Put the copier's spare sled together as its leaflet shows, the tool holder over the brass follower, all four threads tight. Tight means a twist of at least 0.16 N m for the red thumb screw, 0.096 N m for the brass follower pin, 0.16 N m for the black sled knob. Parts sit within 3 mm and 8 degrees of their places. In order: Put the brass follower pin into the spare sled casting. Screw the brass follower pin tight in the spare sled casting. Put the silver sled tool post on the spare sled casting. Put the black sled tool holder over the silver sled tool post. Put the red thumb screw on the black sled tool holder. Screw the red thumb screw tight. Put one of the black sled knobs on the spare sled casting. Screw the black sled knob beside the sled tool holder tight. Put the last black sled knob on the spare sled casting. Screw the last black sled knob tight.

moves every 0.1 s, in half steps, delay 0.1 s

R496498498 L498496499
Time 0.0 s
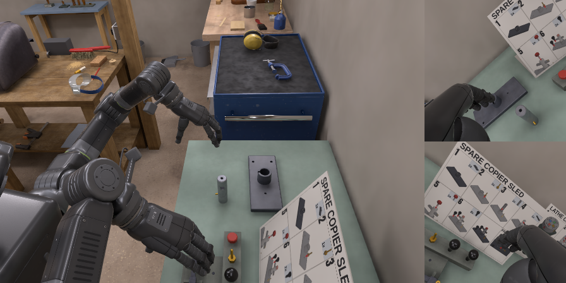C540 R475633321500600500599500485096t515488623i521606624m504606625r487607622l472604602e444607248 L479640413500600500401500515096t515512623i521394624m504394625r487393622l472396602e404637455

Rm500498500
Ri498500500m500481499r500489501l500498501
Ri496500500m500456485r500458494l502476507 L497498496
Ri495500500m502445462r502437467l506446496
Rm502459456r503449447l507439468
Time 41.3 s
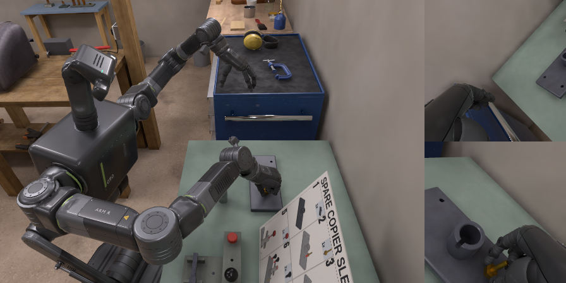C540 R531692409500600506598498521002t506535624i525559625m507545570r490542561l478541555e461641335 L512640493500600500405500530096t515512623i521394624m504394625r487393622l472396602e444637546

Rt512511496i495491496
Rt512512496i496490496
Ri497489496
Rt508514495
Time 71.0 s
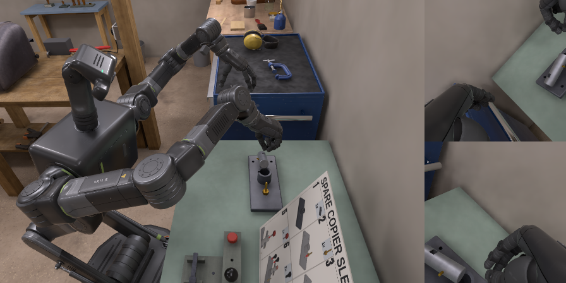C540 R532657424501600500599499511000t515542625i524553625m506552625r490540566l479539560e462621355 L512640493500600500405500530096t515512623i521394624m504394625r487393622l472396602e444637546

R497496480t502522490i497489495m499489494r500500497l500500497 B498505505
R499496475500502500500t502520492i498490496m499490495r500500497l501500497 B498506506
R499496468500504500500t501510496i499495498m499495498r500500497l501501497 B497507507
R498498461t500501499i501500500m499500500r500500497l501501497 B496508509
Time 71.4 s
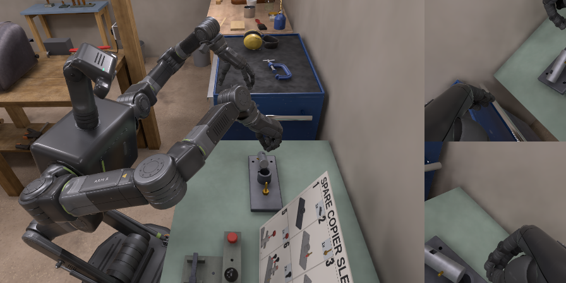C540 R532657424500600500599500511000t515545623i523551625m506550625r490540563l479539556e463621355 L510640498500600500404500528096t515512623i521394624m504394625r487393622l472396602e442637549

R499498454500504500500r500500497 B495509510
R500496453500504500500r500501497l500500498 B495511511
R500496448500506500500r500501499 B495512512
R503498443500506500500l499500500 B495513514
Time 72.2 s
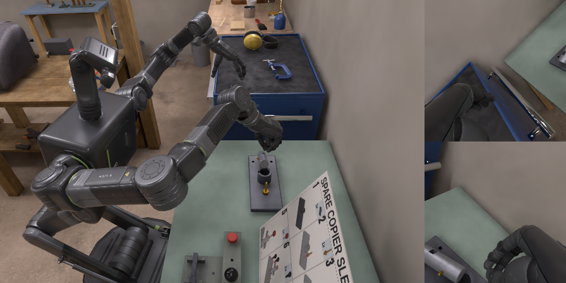C540 R532657423501600501599499511000t515543623i524552626m506551625r490541560l479540554e463621355 L502640518500600500402500521096t515512623i521394624m504394625r487393622l472396602e430637564

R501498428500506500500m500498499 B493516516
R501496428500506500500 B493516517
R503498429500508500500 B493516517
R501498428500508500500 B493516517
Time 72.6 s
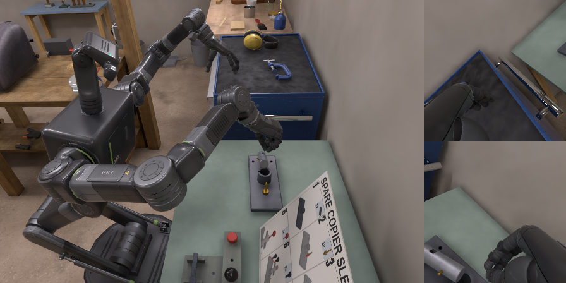C540 R532657424501600501599499511000t515543624i524552625m506551625r490541560l479540554e462622355 L497640531500600500401500516096t515512623i521394624m504394625r487393622l472396602e422637573

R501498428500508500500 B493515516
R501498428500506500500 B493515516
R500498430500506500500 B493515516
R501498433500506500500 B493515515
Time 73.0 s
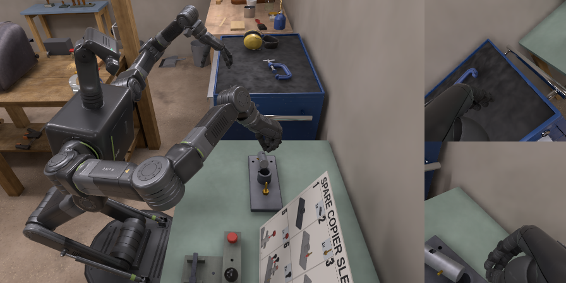C540 R532657423501600501599499511000t515543624i524552625m506551625r490541560l479540554e461623356 L490640543500600500401500511096t515512623i521394624m504394625r487393622l472396602e414637582

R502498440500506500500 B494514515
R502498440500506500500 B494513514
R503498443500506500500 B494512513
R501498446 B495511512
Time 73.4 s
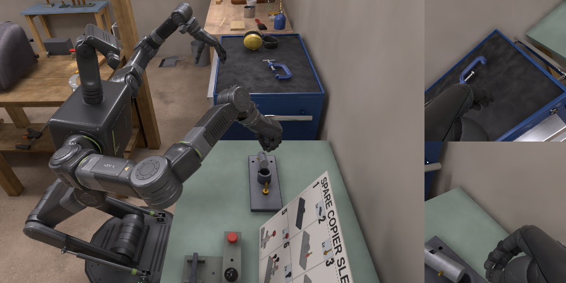C540 R532657423501600501599499511000t515543624i524552625m506551625r490541560l479540554e459624358 L484640553500600500400500507096t515512623i521394624m504394625r487393622l472396602e406637589

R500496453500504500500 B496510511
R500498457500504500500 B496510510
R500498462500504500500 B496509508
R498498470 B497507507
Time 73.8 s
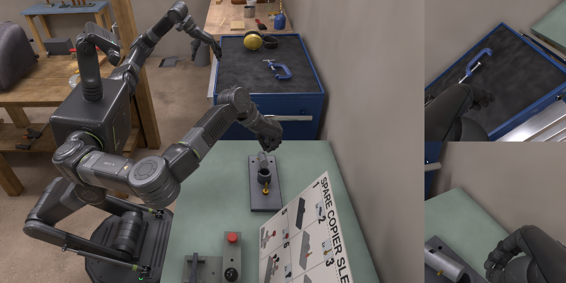C540 R532657423501600501599499511000t515543624i524552625m506551625r490541560l479540554e458625359 L480640561500600500400500504096t515512623i521394624m504394625r487393622l472396602e401637594

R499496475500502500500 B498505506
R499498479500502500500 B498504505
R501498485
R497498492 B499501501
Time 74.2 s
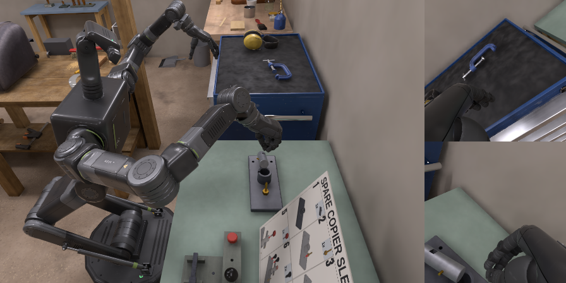C540 R532657424501600501599499511000t515543624i524552625m506551625r490541560l479540554e457625360 L478640564500600500400500503096t515512623i521394624m504394625r487393622l472396602e398637596

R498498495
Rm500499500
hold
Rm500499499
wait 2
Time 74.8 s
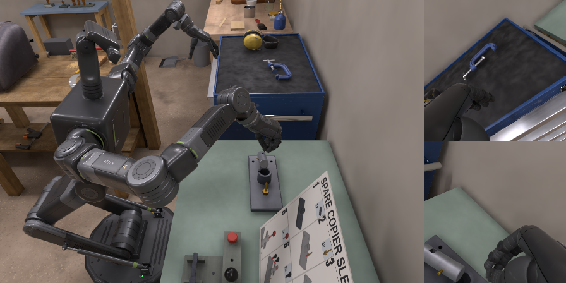C540 R532657423501600501599499511000t515543624i524552625m506551625r490541560l479540554e457626360 L477640564500600500400500503096t515512623i521394624m504394625r487393622l472396602e398637596

R498504508489502499500t500501499i500499500m500499500l500500501
R499512520480504499500t500493500i500507501m500507501r500500502l500500502
R498520530469504500500t500480501i503519502m500516501r500499503l501499503
R500522531464504500500t500478500i501522500m500521500r500498503l501498503
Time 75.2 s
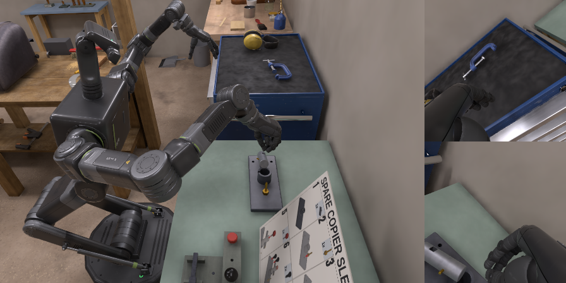C540 R532660426501599488600500509007t515537624i524559626m506558626r490541562l479540556e460624366 L477640564500600500400500503096t515512623i521394624m504394625r487393622l472396602e398638596

R500522531462506499500t500480500i499515499m500518499r500499503l500499503
R499522529462506499500i498509499m500512500
R497524528462506499500m500506500
R498524530462506499500r500501501
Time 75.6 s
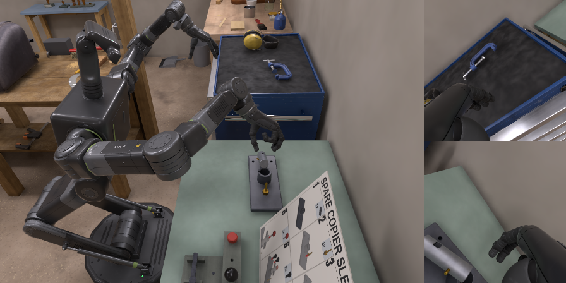C540 R532665432500593462600502505044t515517624i524576626m506577626r490540565l478539559e465621381 L477640564500600500400500503096t515512623i521394624m504394625r487393622l472396602e398637596

R499524529462506499500
R499526529462506499500
R500528527462504499500
R500526527462504499500
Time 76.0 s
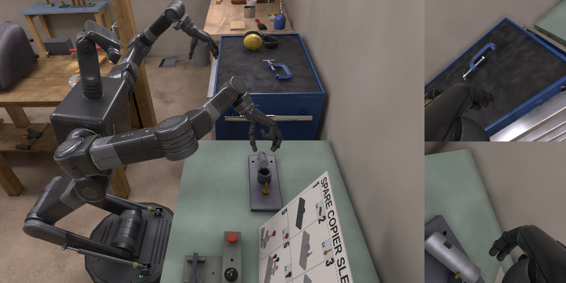C540 R532670437499579439600502500046t515516624i524577626m506578625r491540566l478539559e468621398 L477640564500600500400500503096t515512623i521394624m504394625r487393622l472396602e398637596

R499526524462506499500e508530585
R499528524463506497500e508548581
R498530521470504498500e504552565
R498526517478502500500e502546548
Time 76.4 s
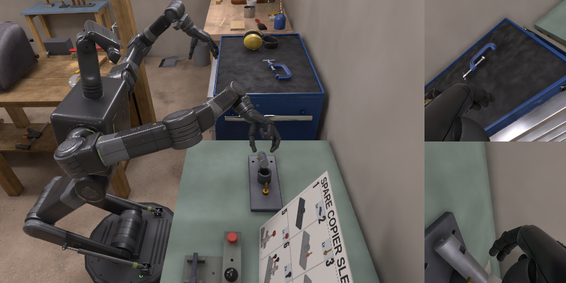C540 R533675442497562422600500496046t515516624i524577626m506578625r491541566l478539559e470629413 L477640564500600500400500503096t515512623i521394624m504394625r487393622l472396602e398637596

R496512507487502500500e500530530
R497504501e500516513
Re498502504
hold
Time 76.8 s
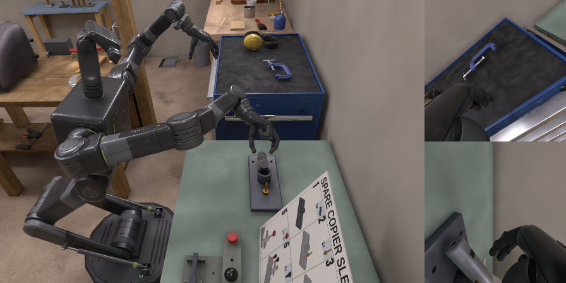C540 R532677443496557418600500495046t515516624i524577626m506578625r491541566l478539559e470633416 L477640564500600500400500503096t515512623i521394624m504394625r487393622l472396602e398637596

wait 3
R499498497
R499500497
hold
hold
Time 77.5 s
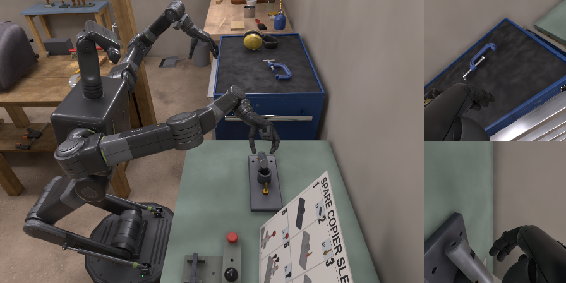C540 R533677443496557418600500496046t515516624i524577626m506578625r491541566l478539559e470633417 L477640564500600500400500503096t515512623i521394624m504394625r487393622l472396602e398637596

hold
R496512498e502516501
R496526498501502498500e504534502
R499534497e502538501
R499526497e501532503
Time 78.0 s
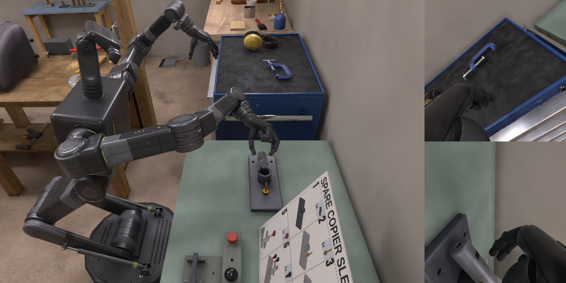C540 R532681443496557418600500495046t515516624i524577626m506578625r491541566l478539559e470638416 L477640564500600500400500503096t515512623i521394624m504394625r487393622l472396602e398637596

R496524498e501528503
R496520498e501524503
R499512497e501516503
hold
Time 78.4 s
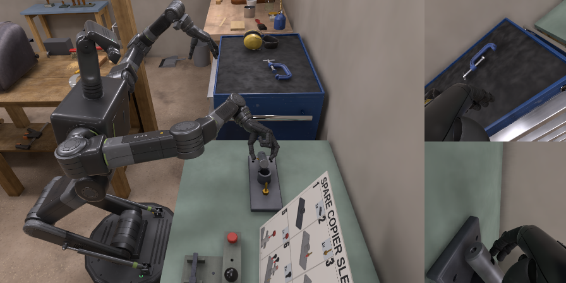C540 R533686443496557418600500495046t515516624i524577626m506578625r491541566l478539559e471642416 L477641564500600500400500503096t515512623i521394624m504394625r487393622l472396602e398637596

hold
hold
hold
Rt500506500i500494500m500495500
hold
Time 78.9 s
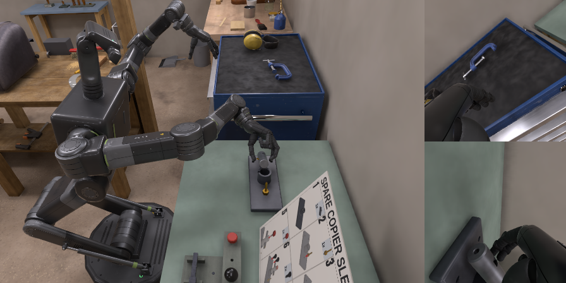C540 R533686443496557418600500495046t515517624i524577626m506577625r491541566l478539559e471643416 L477640564500600500400500503096t515512623i521394624m504394625r487393622l472396602e398637596

Ri500494500m500495500
Rt500504500i500494500m500495500
Rt500504500i500494500m500495500
Ri500494500m500495500
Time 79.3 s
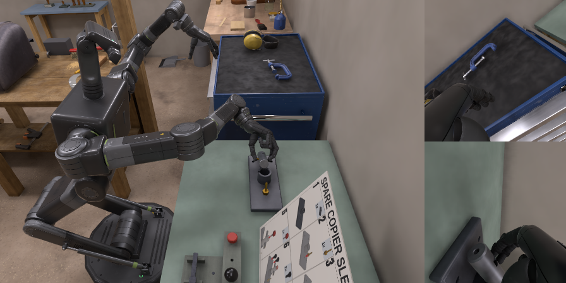C540 R533686443496557418600500495031t515523624i524569626m506570625r491541566l478539559e471643416 L477640564500600500400500503096t515512623i521394624m504394625r487393622l472396602e398637596

Rt500504500i500499500m500495500
R496498498t500505499i500495499m500497499
Rt501518495i499489497m500492497r499500498l500501498
Rt503530489i498483494m499486493r499500497l501500497
Rt503534486i497481493m499484492l501501497
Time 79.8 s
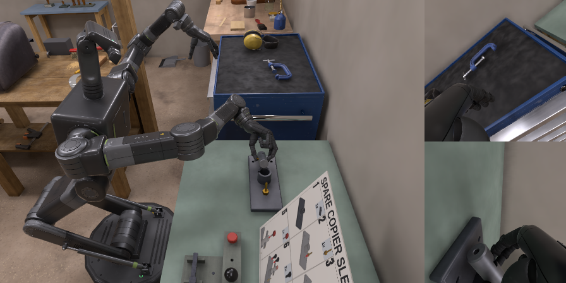C540 R533686443496557418600500495026t515526624i524566626m507567625r490541565l478539558e471643416 L477640564500600500400500503096t515512623i521394624m504394625r487393622l472396602e398637596

Rt503534486i497480493m499483493r500500497l501501497
R498486499r500500497
R498464499l500500498
R495446497505500498500r500501497l500500498
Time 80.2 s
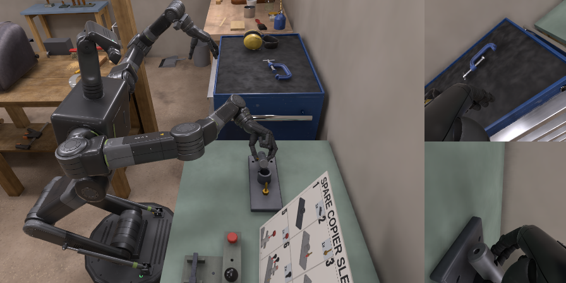C540 R533686443496557418600500495024t516527624i524566626m506567625r490540561l479540555e471641416 L478641564500600500400500503096t515512623i521394624m504394625r487393622l472396602e398637596

R489444494514500498500
R484452492524500497500r500501497l500501498
R480466487533502497500e500470444
R476474485538502497500e496466433
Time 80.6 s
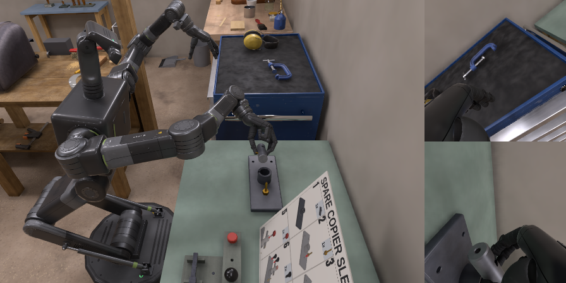C540 R531677442497567426600499495024t516527624i524566626m506567625r490541558l478541553e471635407 L477640564500600500400500503096t515512623i521394624m504394625r487393622l472396602e398637596

R474480484540502496500r500501498l500501499e494464429
R472484484540502496500e494480429
R472484484540502496500e491494426
R472486484540502496500e489506425
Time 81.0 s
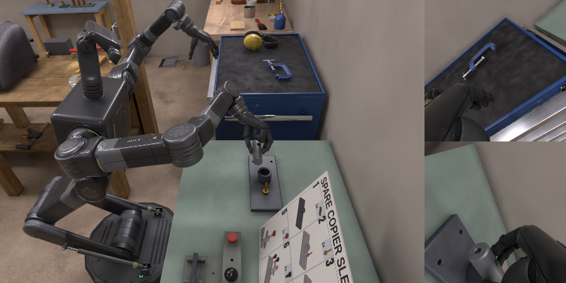C540 R526674440498585448600498493024t516527624i524566626m506567625r490542556l478542551e470631391 L477640564500600500400500503096t515512623i521394624m504394625r487393622l472396602e398637596

R472488484539500498500e488512428
R472490481539500498500e484516426
R472488481540502496500
R472490481540502496500
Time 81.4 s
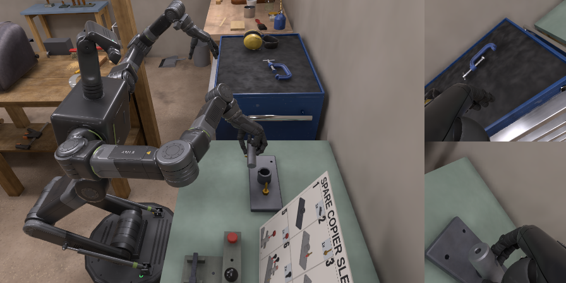C540 R521673438501596474600497492024t516527624i524566626m506567625r490542556l478542551e466634376 L478640564500600500400500503096t515512623i521394624m504394625r487393622l472396602e398638596

R472492484540502496500
R472492484539502498500
R471494483539500498500
R472494481540500496500e463548436
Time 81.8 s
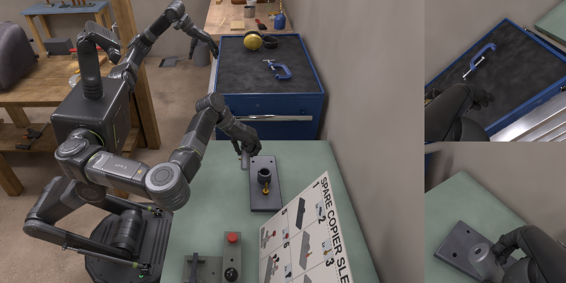C540 R515673436503600502599497490024t515527624i524566626m506567625r490542556l478542551e460640361 L477640564500600500400500503096t515512623i521394624m504394625r487393622l472396602e398638596

R473496479540502496500e460550439
R472498481540502496500e454544440
R473500482540500496500e448536439
R471502483540500496500e444534442
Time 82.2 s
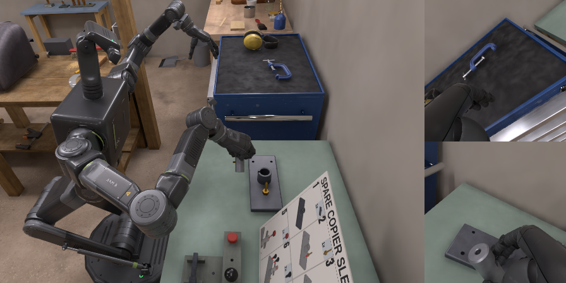C540 R510673433506595530599497489024t515527624i524565626m506567625r490542556l478542551e451649349 L477640564500600500400500503096t515512623i521394624m504394625r487393622l472396602e398638596

R472502481540502496500
R473504482539502495500
R473506482540502496500
R472508484540500496500
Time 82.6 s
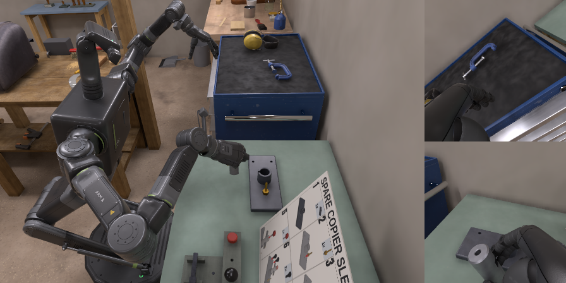C540 R505675431510583555599497487024t514527624i524565626m506567625r490542556l478542551e438656338 L477640564500600500400500503096t515512623i521394624m504394625r487393622l472396602e398638596

R474510484540500496500t506534486r500501500
R476514485540500496500
R478518486540500496500
R480520487536500496500
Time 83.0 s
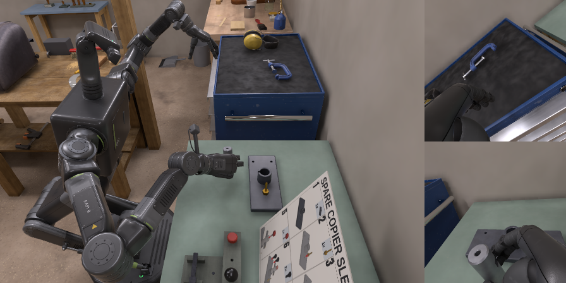C540 R500677429512564576599499486024t514527624i524565626m506567625r490543556l478542551e424661331 L477640564500600500400500503096t515512623i521394624m504394625r487393622l472396602e398638596

R485524490529500497500
R491518495519500498500
hold
R498498499
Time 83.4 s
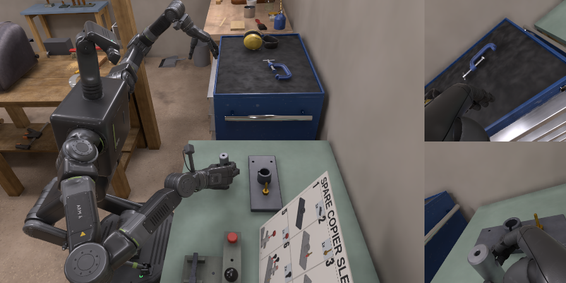C540 R498682428513549586599500486024t514527624i524565626m506567625r490543556l478542551e418664329 L477640564500600500400500503096t515512623i521394624m504394625r487393622l472396602e398637596

Rt507534486
hold
hold
hold
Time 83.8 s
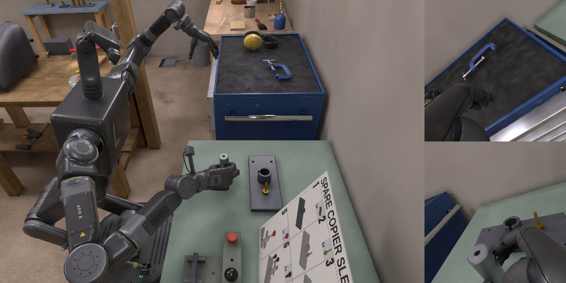C540 R498682428513549586599500486024t514527624i524565626m506567625r490543556l478542551e418664329 L477640564500600500400500503096t515512623i521394624m504394625r487393622l472396602e398637596

R497494501
hold
R496494500
hold
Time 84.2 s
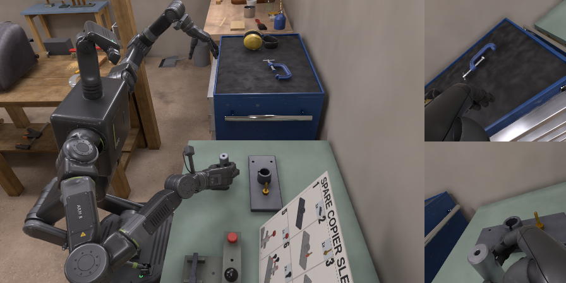C540 R498682428513549586599500486024t514527624i524565626m506567625r490543556l478542551e418664329 L477640564500600500400500503096t515512623i521394624m504394625r487393622l472396602e398637596

hold
Rt508534486
R498496499
R498500499
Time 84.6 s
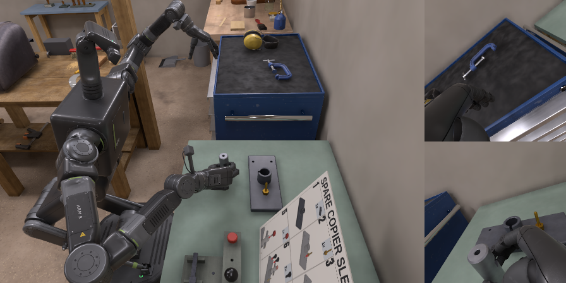C540 R498682428513549586599500486024t516526624i524565626m506566625r490543556l478542551e418664329 L477640564500600500400500503096t515512623i521394624m504394625r487393622l472396602e398637596

R498502499500500504500
R498504499
R498504499498500504500
R498506499
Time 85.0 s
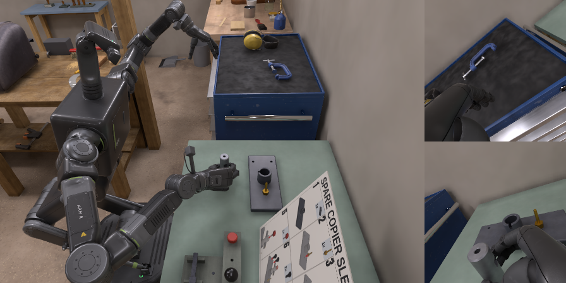C540 R498683428511550586599502486024t516526624i524565626m506566625r490543556l478542551e419664329 L477640564500600500400500503096t515512623i521394624m504394625r487393622l472396602e398637596

R499504497
R499504497
R496504498
R496502498
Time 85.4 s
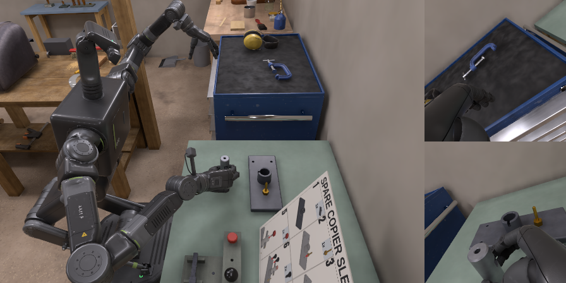C540 R498685428511550586599502486024t517526624i524565626m506566625r490543556l478542551e419665329 L477640564500600500400500503096t515512623i521394624m504394625r487393622l472396602e398637596

hold
hold
R498502499t502518495i498490497m500492497
Rt499500500i500499500m500499500
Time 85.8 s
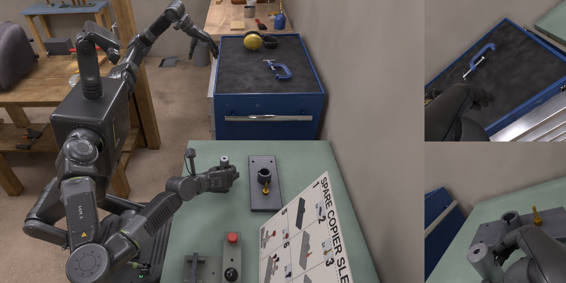C540 R498685428511550586599502486025t517526624i524565626m507566625r490543556l478542551e418665329 L477640564500600500400500503096t515512623i521394624m504394625r487393622l472396602e398637596

Rt500499500i500501500m500501500
Rt500499500i500502500m500502500
Rt500499500i500502500m500502500
Rt500499500i500503500m500503500
Rt499493500i500508500m500508500r500498503l501498502
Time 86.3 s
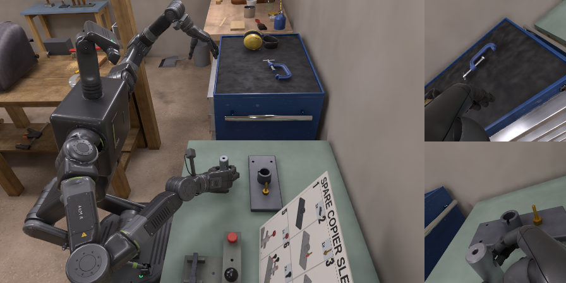C540 R498686428511550586599502486030t517523625i524568626m507569625r490543556l478542551e418665329 L477640564500600500400500503096t515512623i521394624m504394625r487393622l472396602e398638596

Rt499492500i500510500m500509500r500497504l500499502
Rt499494500i499507500m500506500r500498506l501498505
Rt499498500l500500504
Rl500499503
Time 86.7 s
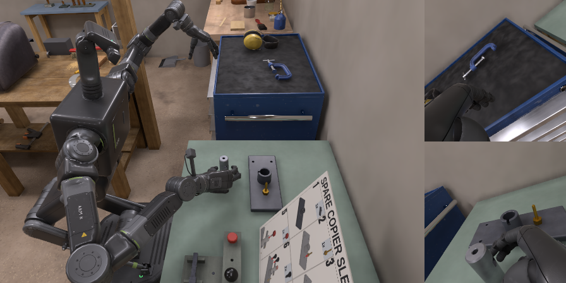C540 R498686428511550586599502486046t515516625i524577626m507577625r490540561l478540555e418665329 L477640564500600500400500503096t515512623i521394624m504394625r487393622l472396602e398637596

Rr500500502l500500502
R500496500496500500500r500500502
R499492502488496501500r500500502l501500502
R499488502478492500500r500500502
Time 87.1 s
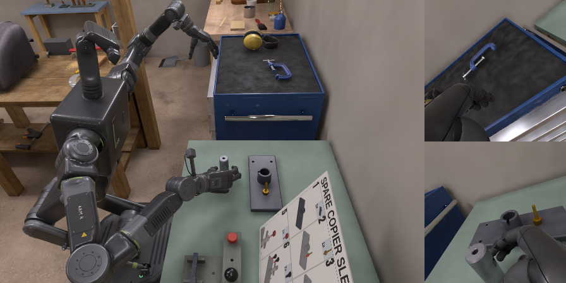C540 R498685428511552585599502486046t515516625i523577626m507577625r490540564l478540558e420665329 L477640564500600500400500503096t515512623i521394624m504394625r487393622l472396602e398637596

R499484502470490498500r500500502
R501482503465490498500l500500501
R500482504462488499500e540472514
R500482504461488498500
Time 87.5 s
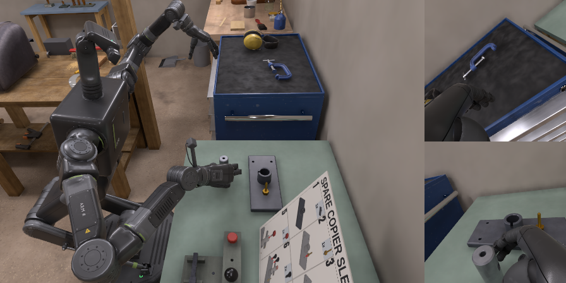C540 R498683428506569572600499492046t515516625i523577626m507577625r490540566l479539559e426660331 L477640564500600500400500503096t515512623i521394624m504394625r487393622l472396602e398637596

R500482504461488498500
R500484504462488499500
R500482504462488499500
R499482506462488499500
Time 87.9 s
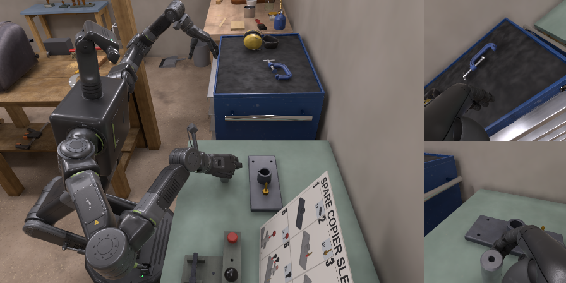C540 R498681429502586551600497502046t515516625i523577626m507577625r490540566l479539559e435655336 L477640564500600500400500503096t515512623i521394624m504394625r487393622l472396602e398637596

R499484506463488497500
R499484506463488497500
R499484506461488498500
R499484506462488499500
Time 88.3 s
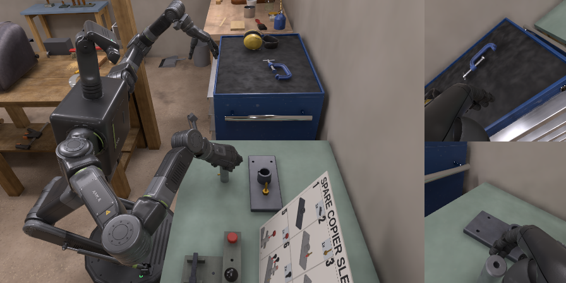C540 R498678429500596527599497511046t515516625i523577626m507577625r490540566l479539559e445650342 L477640564500600500400500503096t515512623i521394624m504394625r487393622l472396602e398637596

R497486505463490497500
R498488504470492498500
R499490502479494498500
R498494499488496501500
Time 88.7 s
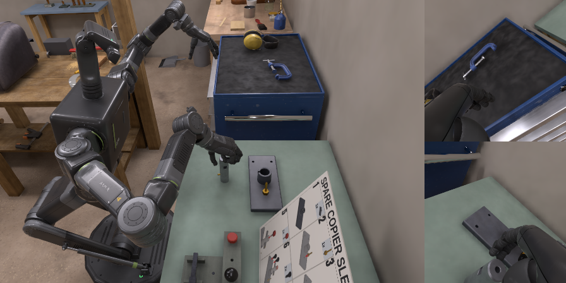C540 R498676430500600504598499518046t515516625i523577626m507577625r490540566l479539559e451644349 L477640564500600500400500503096t515512623i521394624m504394625r487393622l472396602e398637596

R496496498496498500500
hold
hold
hold
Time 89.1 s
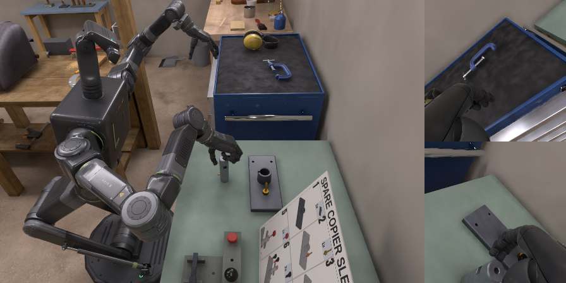C540 R498676429500600500598500520046t515516625i523577626m507577625r490540566l479539559e452644349 L477640564500600500400500503096t515512623i521394624m504394625r487393622l472396602e398637596

Rt500506500i500494500m500495500
hold
Ri500494500m500495500
Rt500505500i500493500m500495500
Rt500505500i500493500m500495500
